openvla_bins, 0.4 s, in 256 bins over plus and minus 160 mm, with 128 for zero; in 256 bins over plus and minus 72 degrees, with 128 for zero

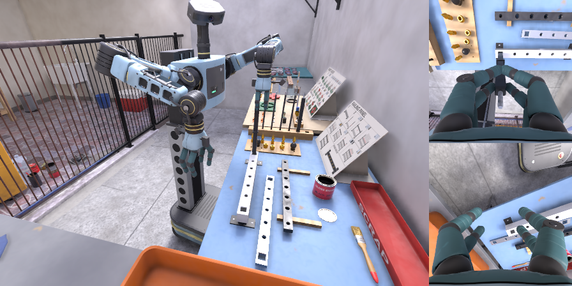R -57 78 713, 3 88 48, 61 -39 69, 59, tips 19 -38 131, 19 37 131, -19 37 131, -19 -37 131. L 214 -165 947, 3 88 47, -26 46 -85, 0, tips 19 7 128, 19 -4 127, -19 -15 131, -19 15 131. Base. Camera 618, -3 -88 -47

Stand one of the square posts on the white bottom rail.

128 128 128 128 128 128 135 128 128 128 128 128 128 128 128 128 128 128 128 129 143 136 128 129 128 0 128 128 128 128 128 128 128 127 128 128 129 128 128 128 128
